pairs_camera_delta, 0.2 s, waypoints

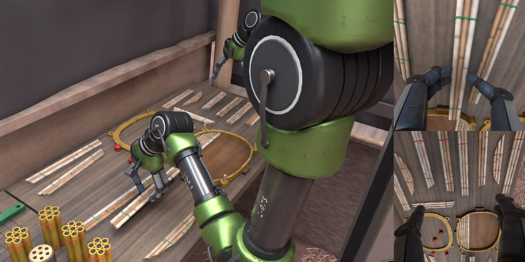R 129 -186 1283, -5 85 52, 85 31 -42, 126, tips 0 -75 146, 12 74 147, -12 74 147. L -129 159 925, -6 85 53, -86 -31 41, 26, tips 0 22 145, 12 -21 146, -12 -22 146. Base. Camera 675, 5 -85 -53

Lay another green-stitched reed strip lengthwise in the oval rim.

R: position x=+0 y=+0 z=+0 | L: position x=+6 y=-4 z=+8 rotation rx=+0.2 ry=+0.3 rz=+0.6 grip=-15 thumb thumb_x=+0 thumb_y=-3 thumb_z=-1 index index_x=+0 index_y=+4 index_z=-1 middle middle_x=+0 middle_y=+3 middle_z=-1 | base forward=+0 left=+0 turn_left=+0.0
